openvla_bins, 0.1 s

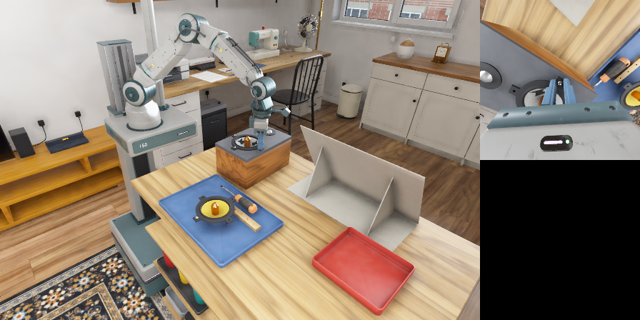R 80 -58 1147, 0 85 53, -13 52 -84, 14. Base. Camera 718, 0 -85 -53

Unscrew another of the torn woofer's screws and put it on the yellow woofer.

128 128 128 128 93 105 0 128 128 128
